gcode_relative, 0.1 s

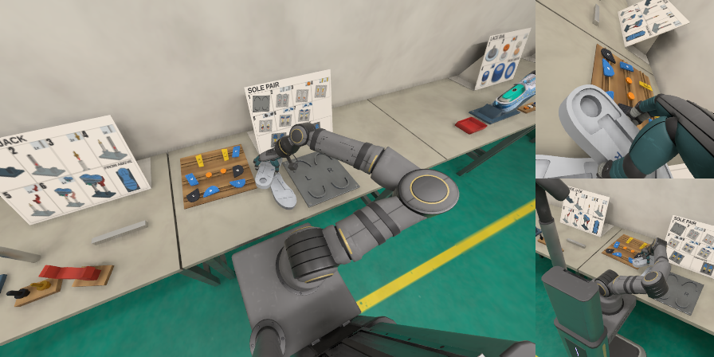R 399 -34 101, -1 0 -100, 60 80 0, 57, tips 12 6 104, 17 75 105, 4 76 105. Base. Head -23 54. Camera 6 130 642, 54 -23 -81, -39 -92 0

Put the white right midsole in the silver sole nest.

G91 G1 X-1.7 Y-18.4 Z-0.3 A-0.2 B-0.1 C2.5 S42.4
